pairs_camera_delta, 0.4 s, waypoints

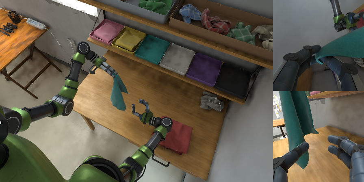R 6 85 1162, -51 -69 52, 86 -45 25, 37, tips 0 -27 145, 12 26 146, -12 26 146. L -129 -96 1015, 76 59 -28, 17 23 96, 0, tips 0 7 146, 12 -4 148, -12 -5 146. Base. Camera 2017, 1 -50 -86

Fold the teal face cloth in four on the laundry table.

R: position x=-16 y=-22 z=+13 rotation rx=+2.6 ry=+2.8 rz=-6.9 grip=+1 thumb thumb_x=+0 thumb_y=-1 thumb_z=+0 index index_x=+0 index_y=+1 index_z=+0 middle middle_x=+0 middle_y=+1 middle_z=+0 | L: position x=+0 y=+0 z=+0 thumb thumb_x=+0 thumb_y=-18 thumb_z=-9 index index_x=+0 index_y=+15 index_z=-7 middle middle_x=+0 middle_y=+12 middle_z=-6 | base forward=+0 left=+0 turn_left=+0.0
